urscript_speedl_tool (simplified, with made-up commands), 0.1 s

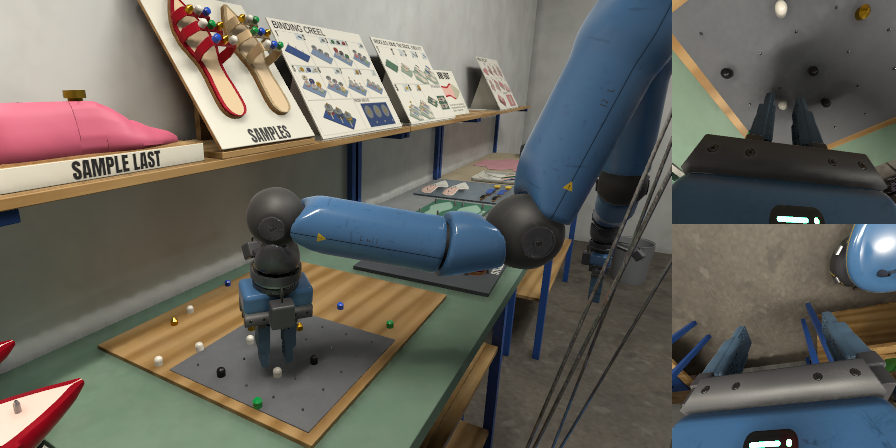R 744 564 1224, 0 100 0, -53 0 -85, 94. L -91 377 606, -6 98 16, 94 0 34, 25. Base. Camera 1243, 0 28 96, 100 0 0

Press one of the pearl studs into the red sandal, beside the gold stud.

right: speedl(in_tool([0.000, 0.000, 0.000, 0.00, 0.00, 0.00]), a=5)
right: rq_move(0)
left: speedl(in_tool([-0.015, -0.003, 0.057, 0.00, 0.00, 0.00]), a=5)
left: rq_move(186)
set_base([0.000, 0.000, 0.00])
